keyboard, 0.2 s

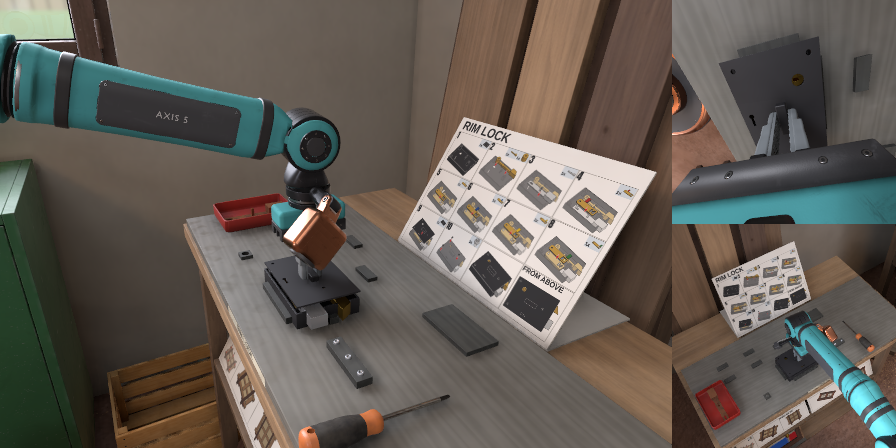R -43 404 715, 0 100 0, 90 0 43, 14. Camera 478, 0 41 91, 100 0 0

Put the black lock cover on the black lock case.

> f2 x14
